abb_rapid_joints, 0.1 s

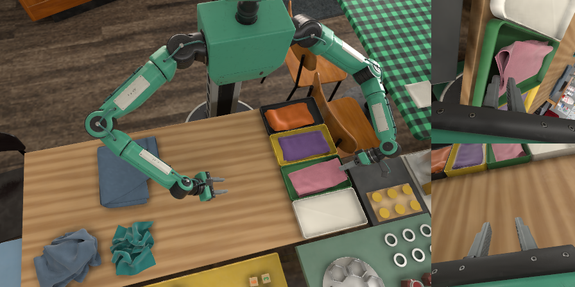R joints 67 61 -91 103 -49 43 -80, 529 -187 90, 0 82 -58, 100 0 0, 40. L joints 29 56 -32 82 106 -80 -171, 567 372 46, 0 -72 -69, 7 -69 72, 13. Torso joints 660. Base. Camera 846 -340 1293, -39 13 -91, 24 97 3
T_ROB_R: MoveAbsJ [66.6,60.8,-91.4,102.7,-48.6,43.2,-79.8], vmax, fine, tool0;
T_ROB_R: g_MoveTo 40.0;
T_ROB_L: MoveAbsJ [28.6,55.7,-32.5,82.2,106.4,-79.7,-170.9], vmax, fine, tool0;
T_ROB_L: g_MoveTo 12.8;
Set_torso [659.6];
Set_base [0.0,0.0,0.0];

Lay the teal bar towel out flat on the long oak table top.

T_ROB_L: MoveAbsJ [29.2,56.4,-32.2,82.1,106.6,-80.8,-170.6], vmax, fine, tool0;
Set_base [0.3,0.1,0.0];
